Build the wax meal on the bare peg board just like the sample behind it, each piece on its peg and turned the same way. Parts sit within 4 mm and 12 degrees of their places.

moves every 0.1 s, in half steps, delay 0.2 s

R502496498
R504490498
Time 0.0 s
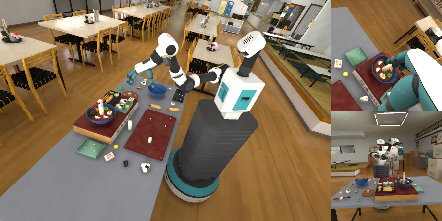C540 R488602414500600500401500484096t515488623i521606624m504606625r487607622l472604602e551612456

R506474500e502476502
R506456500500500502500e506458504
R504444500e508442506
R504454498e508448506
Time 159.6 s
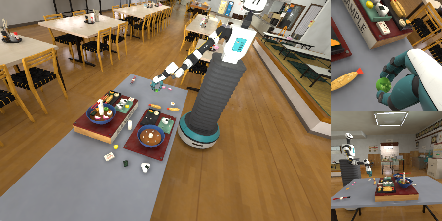C540 R512675522500600500404500471022t514527624i524564625m506565625r490542556l478542551e585627595

B508501497
B514503495
B519504493
B524506491
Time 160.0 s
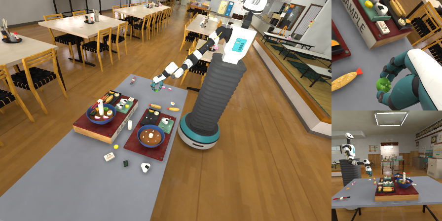C540 R511675522500600500404500472022t514527624i524564625m506565625r490542556l478542551e585627592

B528506490
B533507488
B537508486
B540509484
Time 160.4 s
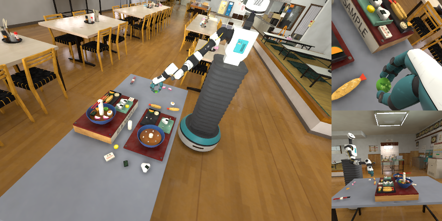C540 R510674515500600500403500475022t514527624i524564625m506565625r490542556l478542551e585627584

B543509484
B546510483
B549510482
B551511481
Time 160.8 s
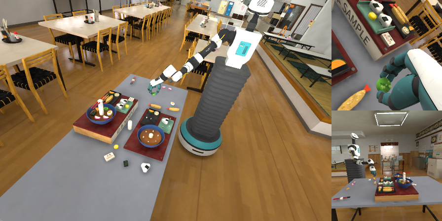C540 R507675507500600500402500478022t514527624i524564625m506565625r490542556l478542551e584627574

B553511480
B552511480
B554511480
B554511480
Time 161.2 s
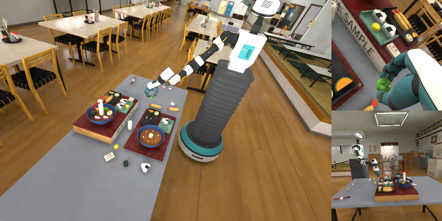C540 R500675494500600500401500484022t514527624i524564625m506565625r490542556l478542551e582627554

B553511480
B552511480
B551511481
B549511482
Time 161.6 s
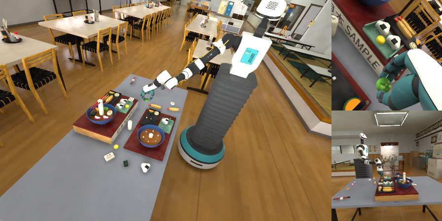C540 R494675482500600500400500490022t514527624i524564625m506565625r490542556l478542551e579627537

B546510483
B543509484
B540508485
B537508486
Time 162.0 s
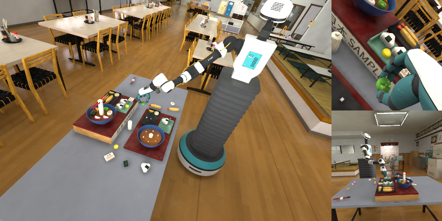C540 R487675471500600500400500495022t514527624i524564625m506565625r490542556l478542551e575627523

B533507487
B529506489
B524505491
B519504493
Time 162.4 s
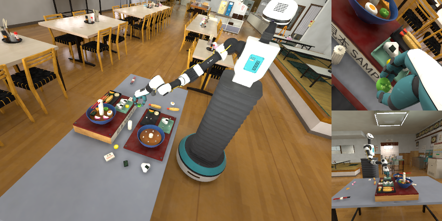C540 R482675464500600500400500499022t514527624i524564625m506565625r490542556l478542551e572627513

B514503495
B509502497
hold
hold
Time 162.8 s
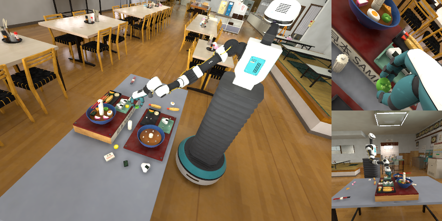C540 R479675460500600500400500501022t514527624i524564625m506565625r490542556l478542551e570627508

hold
R512496493500496500500
R521496479500492500500
R534496464500486500500
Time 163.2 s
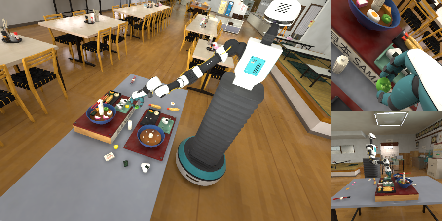C540 R479675460500600500400500501022t514527624i524564625m506565625r490542556l478542551e570627508

R545496452500480500500
R559498439500474500500
R568498429498470500500
R574500424498468500500
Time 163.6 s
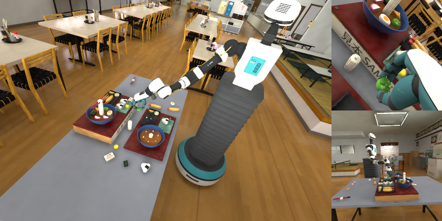C540 R486675452500600500401500490022t514527624i524564625m506565625r490542556l478542551e574631506

R574502424498468500500
R574506422500468500500
R570510426500468500500
R566514431498470500500
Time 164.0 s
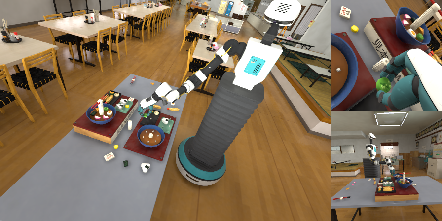C540 R499675439500600499404500471022t514527624i524564625m506565625r490542556l478542551e580634502

R555520443498474500500
R538528462498482500500
R523532477
R510526493500496500500
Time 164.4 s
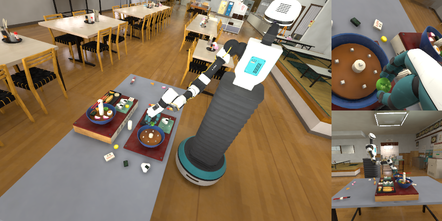C540 R511679425500600499412500452022t514527624i524564625m506565625r490542556l478542551e588637496

R504516498
R502506500
hold
hold
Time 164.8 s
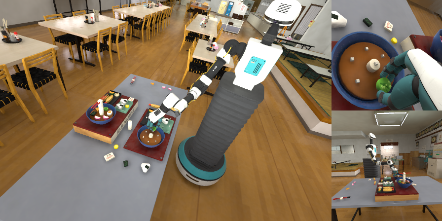C540 R514685422500600499414500448022t514527624i524564625m506565625r490542556l478542551e590638494

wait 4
R502498502
R500502500500502500500
R500508500
R500508498
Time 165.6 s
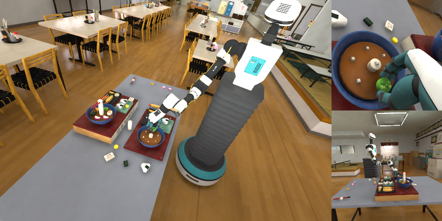C540 R514685422500600499414500448022t514527624i524564625m506565625r490542556l478542551e590638493

R502508500
R502508500
R502510502
R502508502
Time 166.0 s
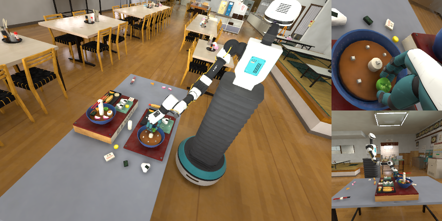C540 R513687422501600499414500449022t514527624i524564625m506565625r490542556l478542551e590637493

R502506500
hold
hold
R502498502t501514496i499493498m500492497
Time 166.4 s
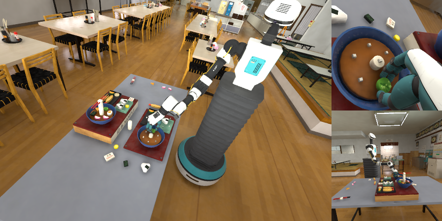C540 R513690422500600499414500449022t514527624i524564625m506565625r490542556l478542551e590637492

R502494502t500506499i500497499m500497499
R502490502t500499500i500501500m500501500
R502482500t500497500i500503500m500503500
R502470502t500496500i500505500m500505500
R502460502t500495500i500507500m500506500r500500503l500499503
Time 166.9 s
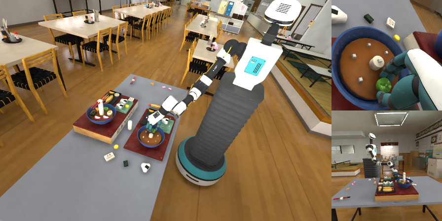C540 R513689422501600499414500449025t514525624i524565625m506566625r490542556l478542551e590637493

R502470502t501498500m500504500r500499504
R502484500r500498507l501498506
Rl501499504
Rr500500504l500500503
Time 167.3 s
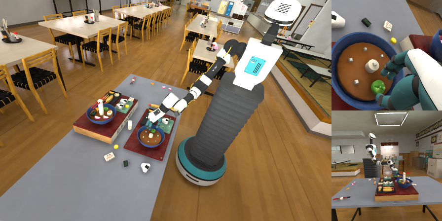C540 R513684422500600499414500449035t514521624i524571625m506572625r490542558l478541553e590637493

Rr500500502l500500502
R504490502r500500502
R506476506500502500500
R511468523500508500500r500500502l501500501
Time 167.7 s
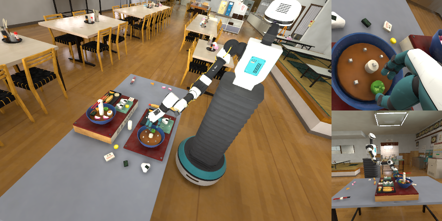C540 R513684422501600499414500449035t515522624i524572625m506572625r490541564l478540557e589637493

R520468547500516500500
R530478574500526500500
R539488596500534500500l500499501
R544498610500538500500t500494500i500506500m500507500
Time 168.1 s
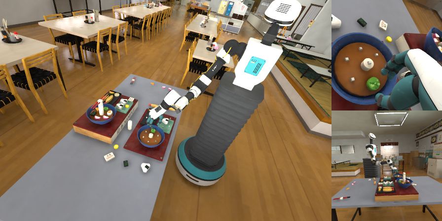C540 R515678428500600499410500456035t515522624i524572625m506572625r490541566l479540559e591640502

R548504617502540500500
R548510615502542500500
R546514615502542500500
R544518612500540500500
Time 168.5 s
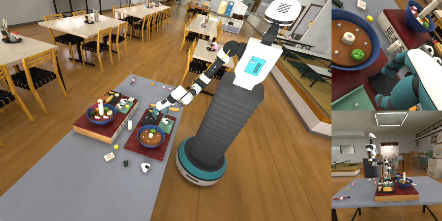C540 R524678450500600499402499480045t515517624i524577625m506578625r490541566l478539560e597644522

R544518612500540500500
R546520615502540498500
R546522613502540498500
R544524612502540498500
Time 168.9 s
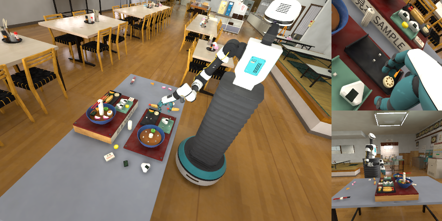C540 R533682472499600498400499508047t515516624i524578625m506579625r490541566l478539560e602642541

R544524612502540500500
R544524610502540500500
R544524608500540500500
R543524604500538498500
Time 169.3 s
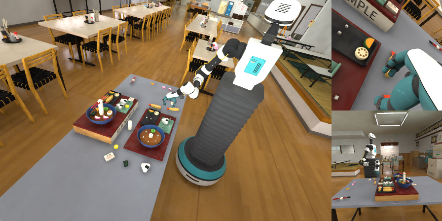C540 R542687495499600499406500535047t515516624i524578625m506579625r490541566l478539560e606635560

R539524596502534498500
R532520582502530498500
R527516565502526500500
R521512549500520500500
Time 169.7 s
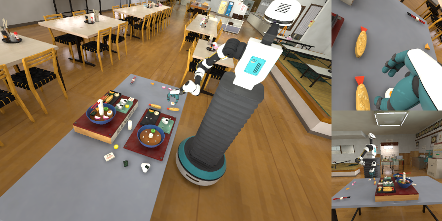C540 R550693516500600499418500558047t515516624i524578625m506579625r490541566l478539560e607625573

R514508533500512500500
R509502518502506500500
hold
R502498498
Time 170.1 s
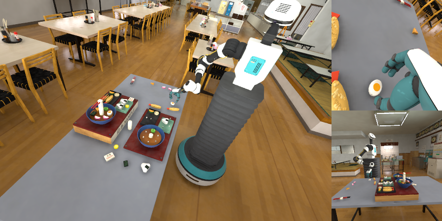C540 R553695525499600499426500567047t515516624i524578625m506579625r490541566l478539560e607621577

R500498496500500500500
hold
R500500498
R500506498
R498514496500498498500
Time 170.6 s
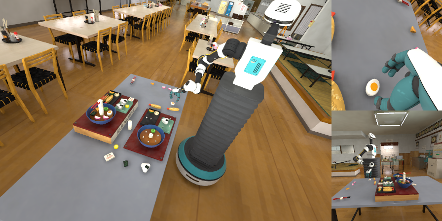C540 R554695526499600500426500568047t515516624i524578625m506579625r490541566l478539560e607621577

R498526494
R498536496
R498538496
R500532496
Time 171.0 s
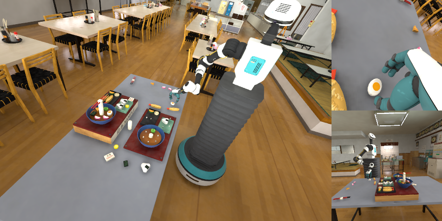C540 R553698526500600500426501567047t515516624i524578625m506579625r490541566l478539560e609623576

R500520496500498500500
R502512498
hold
hold
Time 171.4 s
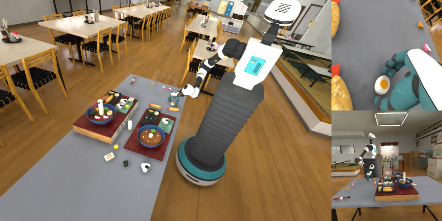C540 R553705526501600500425501567047t515516624i524578625m506579625r490541566l478539560e613627572

hold
Rt500506500i500495500m500496500
hold
Rt500506500i500495500m500496500
Rt500504500i500495500m500496500
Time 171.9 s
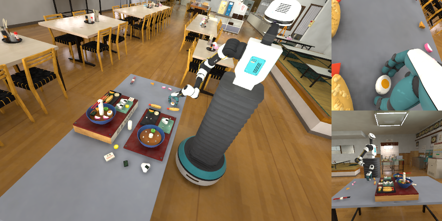C540 R553706526501600500425501566043t515518624i524576625m506577625r490541566l478539560e613628572

Rt500504500i500495500m500496500
Rt500499500i500499500m500496500
Ri500501500m500499500
Rt501507499i499497500m500498500r500500499l501500499
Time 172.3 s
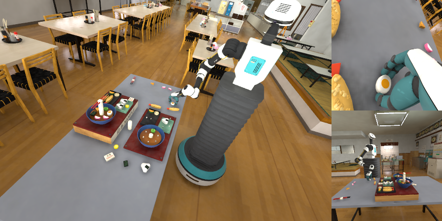C540 R553706526501600500425501566035t515522624i524572626m506573625r490541566l478539560e613628572

Rt501515497i499493499m500496499r500500497l501500497
Rt501511498i499494499m500497499
Rt500510498i499493499m500496499r500500497
Rt500511498i499493498m500495498r500500497l501501497
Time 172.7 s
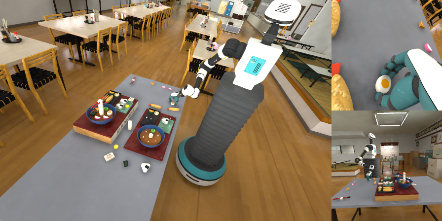C540 R553706526501600500425501566033t515524624i524571626m506572625r490541565l479539558e613628572

hold
R500500496r500500497
R498500494r500500497l500500498
Rt501512497l500500498
R500500496t502514497i499493499m500494499r500501497l500500498
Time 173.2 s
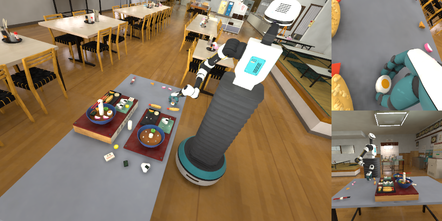C540 R553706526501600500425501566032t514523624i524570625m506572625r490540561l479540555e613628572

Rt502516496i499492498m500493498l500501498
Rr500501498
Rt502516496r500501498
R500488496l500501499
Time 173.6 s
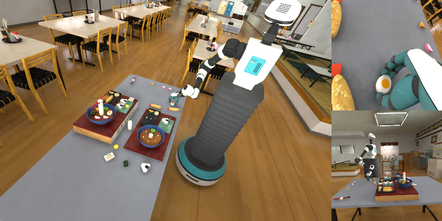C540 R553706525500600500425501566032t514524624i524571625m506572625r490541558l479540552e613628571

R499474490500496500500
R493460474500488500500t501511498i499494499m500495499r499501499
R488452453500476500500m500496499
R482448425502462500500
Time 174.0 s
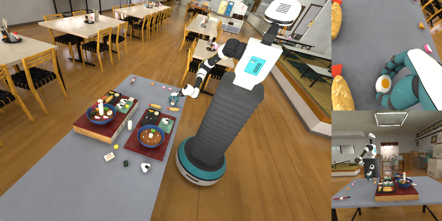C540 R553704525500600499425501566032t515524624i524571625m506572625r490542556l478541551e612627572

R475448403502450500500t501511498r500501500
R470452388500442500500
R470458386500440500500
R470464386500440500500m500495499
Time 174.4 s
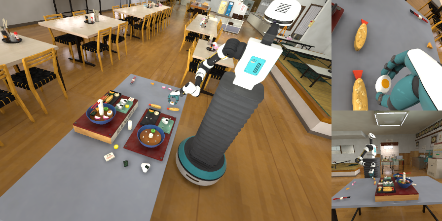C540 R548694509501600500409501541033t515524624i524571625m506572625r490543556l478541551e608630567

R470466382500438500500
R470470382500438500500t501513497i499493499
R470472382500438500500t501514497i499492499m500494498
R470474382498438500500t501516496i499491498m500493497
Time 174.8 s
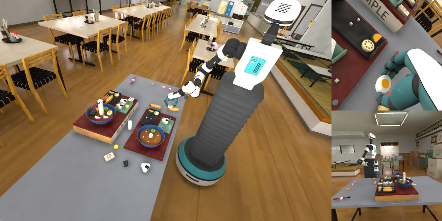C540 R542687486501600501400501500032t515524624i524571625m506572625r490543556l478541551e604637555

R468476382498436500500
R468478382498436500500m500493498
R468480382500436500500
R470484382500438500500
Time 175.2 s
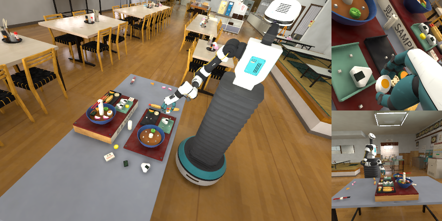C540 R535682463501600501410501457032t515524624i524570625m506571624r490543556l478541551e597641540

R470486382498438500500
R470490380498436500500
R468492382498436500500
R472498392500442500500
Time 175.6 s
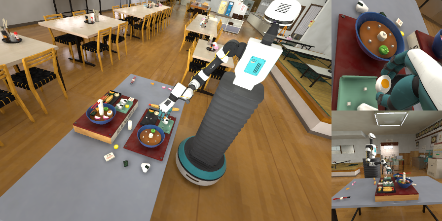C540 R529679439500600501436501423032t515524624i524570625m506571625r490543556l478541551e590641518

R475506405498448500500
R484516429498460500500
R492526454498474500500
R499528480500488502500
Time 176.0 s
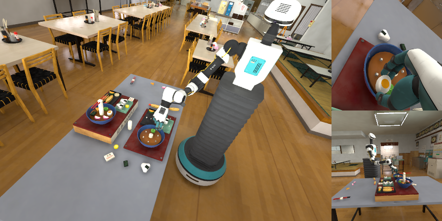C540 R522680418500600501470501405032t515524624i524570625m506571625r490543556l478541551e583634496

R502522494
R502510502t501514496i499493498m500494498
R502502502t501510498i499494499m500496499
hold
